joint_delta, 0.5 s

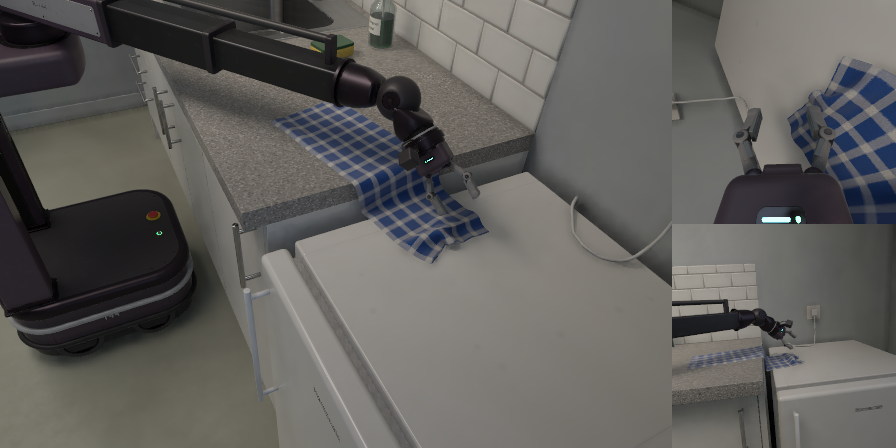R joints 56 241 241 -20 -43 -93, 634 -940 932, 22 -74 -64, -63 40 -67, 50. Torso joints 557. Camera 152 -1450 1473, 34 67 -66, 90 -43 3

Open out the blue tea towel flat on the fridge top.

R493503503447481026500
